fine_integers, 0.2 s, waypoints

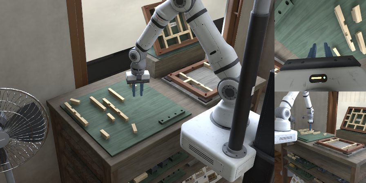R 563 132 101, 0 0 -100, 50 86 0, 26. Camera -490 997 996, 65 -53 -54, -63 -78 1
56289,13211,10142,-8164,-30301,60,2621

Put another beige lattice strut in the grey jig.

56430,23106,9981,-3802,-31172,-21,2621
